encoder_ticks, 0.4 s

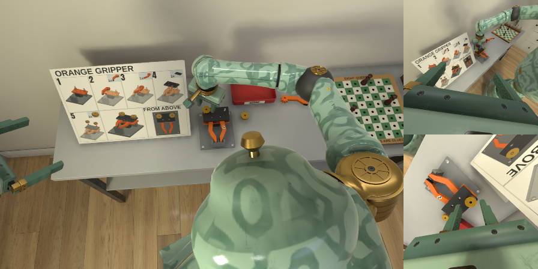R joints 70 30 -81 84 100 -101 141, 505 -163 115, 0 0 -100, 83 55 0, 42. L joints 51 72 -17 113 -86 91 -68, 423 267 466, 27 -77 -57, -96 -24 -13, 110. Torso joints 382. Base. Camera 97 67 993, 34 -17 -93, -47 -88 -1
2840,2391,1130,3000,3182,901,3648,42,2634,2864,1851,3336,1064,3085,1277,110,382,0,0,2048

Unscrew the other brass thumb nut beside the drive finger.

2826,2386,1130,2986,3163,918,3632,42,2634,2864,1851,3336,1064,3085,1277,110,382,0,0,2048
